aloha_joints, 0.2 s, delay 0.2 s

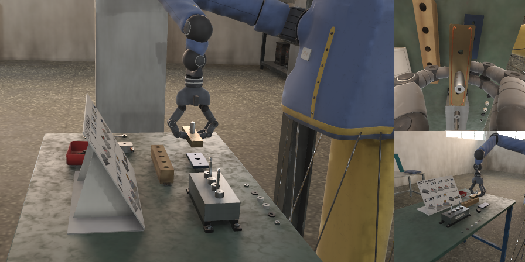R joints 108 26 -112 126 -69 6 19, 575 -54 121, -2 0 -100, -98 20 2, 32, tips 0 -28 158, 15 26 160, -15 26 160. Torso joints 725. Base. Camera 1184 1355 604, -39 -88 -29, -92 39 5
[1.890, 0.456, -1.963, 2.198, -1.209, 0.110, 0.327, 0.21, 0.000, -0.028, 0.158, 0.015, 0.026, 0.160, -0.015, 0.026, 0.160, 0.725, 0.000, 0.000, 0.000]

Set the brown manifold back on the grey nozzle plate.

[1.903, 0.313, -1.897, 2.098, -1.219, 0.180, 0.387, 0.11, 0.000, -0.012, 0.150, 0.015, 0.011, 0.153, -0.015, 0.011, 0.153, 0.726, 0.000, 0.000, 0.000]
